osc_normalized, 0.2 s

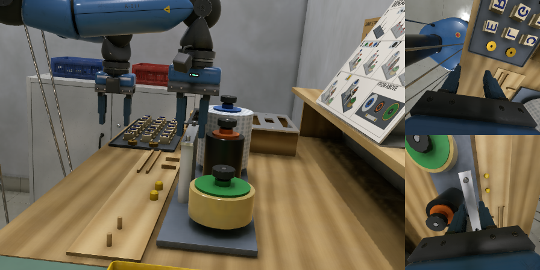R 468 -143 134, 0 0 -100, -100 0 0, 30. L 247 106 83, -1 1 -100, 99 10 -1, 52. Base. Camera 525 -860 303, -5 97 -24, 99 7 8

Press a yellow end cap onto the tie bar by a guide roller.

[-0.001, 0.000, 0.028, 0.000, 0.000, 0.000, 0.36, 0.000, 0.000, 0.000, 0.000, 0.000, 0.000, -0.11, 0.000, 0.000, 0.000]
